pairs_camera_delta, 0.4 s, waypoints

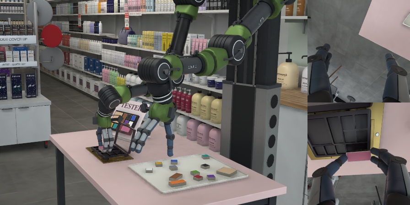R -211 186 1793, -1 98 19, 47 17 -87, 54, tips 0 -36 145, 12 36 147, -12 35 147. L 1 139 1250, -22 97 -3, 68 17 72, 126, tips 0 75 145, 12 -74 147, -12 -74 147. Base. Camera 1439, 1 -98 -19

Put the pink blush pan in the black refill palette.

R: position x=+7 y=+11 z=+9 rotation rx=+0.1 ry=+1.4 rz=+0.2 grip=-15 thumb thumb_x=+0 thumb_y=+11 thumb_z=-2 index index_x=+0 index_y=-10 index_z=-1 middle middle_x=+0 middle_y=-9 middle_z=-1 | L: position x=+0 y=+0 z=+0 | base forward=+0 left=+0 turn_left=+0.0
